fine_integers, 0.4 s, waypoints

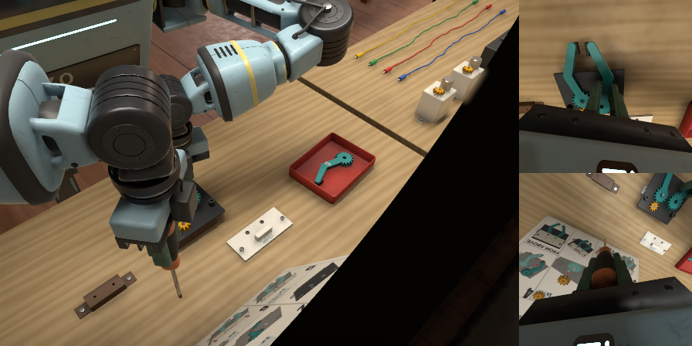R 550 -38 249, 0 0 -100, -71 71 0, 29. L 320 91 65, 0 0 -100, 19 98 0, 15. Base. Camera 838 -115 688, -53 42 -74, 60 80 2
55050,-3779,24904,-12049,29002,-46,2879,31959,9065,6547,3070,31227,50,1522,0,0,0

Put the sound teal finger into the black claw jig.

55020,-3779,24936,-12048,29003,-46,0,31929,9024,6143,3068,31223,52,32,-4,-1,0
